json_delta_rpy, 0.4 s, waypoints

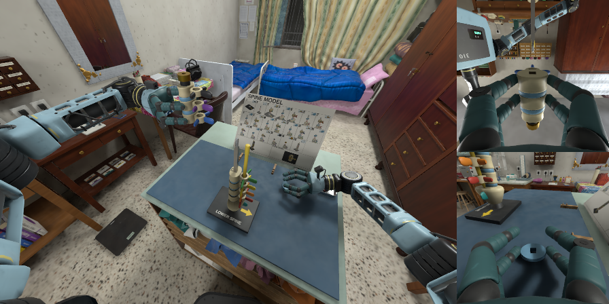R 542 -194 51, 9 96 -28, 100 -10 0, 38, tips 19 -27 131, 19 27 131, -19 29 131, -19 -28 131. L 475 146 403, -35 -94 0, 94 -35 1, 39, tips 18 27 130, 19 -29 131, -19 -27 131, -19 27 131. Base. Camera 137 9 583, 73 8 -68, 11 -99 0

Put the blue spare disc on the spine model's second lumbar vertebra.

{"right": {"position": {"x": -28.4, "y": 51.6, "z": 145.7}, "rotation": {"roll": 0.2, "pitch": 0.3, "yaw": -8.0}, "thumb": {"thumb_x": 0.0, "thumb_y": 0.0, "thumb_z": 0.2}, "index": {"index_x": 0.0, "index_y": 0.4, "index_z": 0.1}, "middle": {"middle_x": 0.0, "middle_y": -7.5, "middle_z": -1.0}, "ring": {"ring_x": 0.0, "ring_y": 3.7, "ring_z": -0.6}}, "left": {"position": {"x": -0.5, "y": -0.3, "z": 0.5}, "grip": 0.22, "thumb": {"thumb_x": 0.0, "thumb_y": -15.1, "thumb_z": -4.0}, "index": {"index_x": 1.0, "index_y": 26.0, "index_z": -9.0}, "middle": {"middle_x": 1.0, "middle_y": 25.0, "middle_z": -8.9}, "ring": {"ring_x": 1.0, "ring_y": -24.0, "ring_z": -8.0}}}
